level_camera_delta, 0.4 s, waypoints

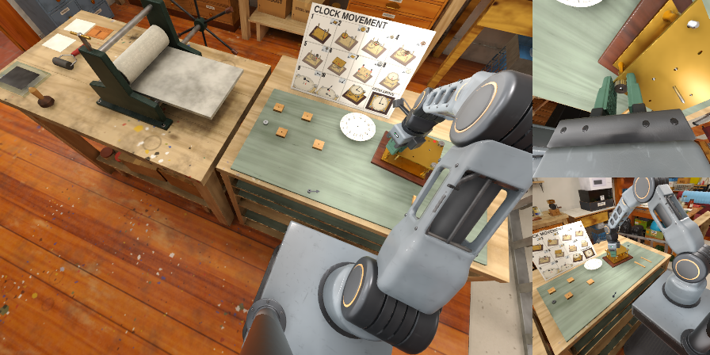R 419 629 416, 0 100 0, 94 0 34, 19. Base. Camera 729, 0 90 44, 100 0 0

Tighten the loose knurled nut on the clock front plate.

R500500500500547500481 B500500500
